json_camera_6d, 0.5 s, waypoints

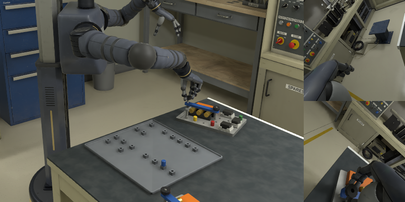R 161 -19 1817, -3 91 40, 72 -26 64, 23, tips 15 27 124, 24 65 125, 6 64 125, -10 43 56, -22 41 51. L 76 -346 2133, -3 91 40, -100 -2 -4, 96, tips 15 12 123, 21 -106 124, 4 -106 125, -12 -107 122, -28 -104 102. Base. Camera 802, 3 -91 -41
{"right": {"position": [0.161, -0.019, 1.817], "rotation": [-0.692, -0.312, 0.651, 0.721, -0.256, 0.644], "gripper": 0.023, "thumb": [0.015, 0.027, 0.124], "index": [0.024, 0.065, 0.125], "middle": [0.006, 0.064, 0.125], "ring": [-0.010, 0.043, 0.056], "little": [-0.022, 0.041, 0.051]}, "left": {"position": [0.076, -0.346, 2.133], "rotation": [0.027, 0.406, -0.914, -0.999, -0.018, -0.037], "gripper": 0.096, "thumb": [0.015, 0.012, 0.123], "index": [0.021, -0.106, 0.124], "middle": [0.004, -0.106, 0.125], "ring": [-0.012, -0.107, 0.122], "little": [-0.028, -0.104, 0.102]}, "base": [0.000, 0.000, 0.000]}

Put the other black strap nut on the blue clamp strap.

{"right": {"position": [0.160, -0.009, 1.821], "rotation": [-0.692, -0.318, 0.649, 0.721, -0.262, 0.641], "gripper": 0.008, "thumb": [0.016, 0.041, 0.120], "index": [0.022, 0.059, 0.123], "middle": [0.006, 0.058, 0.123], "ring": [-0.010, 0.043, 0.056], "little": [-0.021, 0.041, 0.051]}, "left": {"position": [0.076, -0.346, 2.133], "rotation": [0.027, 0.406, -0.914, -0.999, -0.018, -0.037], "gripper": 0.096, "thumb": [0.015, 0.012, 0.123], "index": [0.021, -0.106, 0.124], "middle": [0.004, -0.106, 0.125], "ring": [-0.012, -0.107, 0.122], "little": [-0.028, -0.104, 0.102]}, "base": [0.000, 0.000, 0.000]}
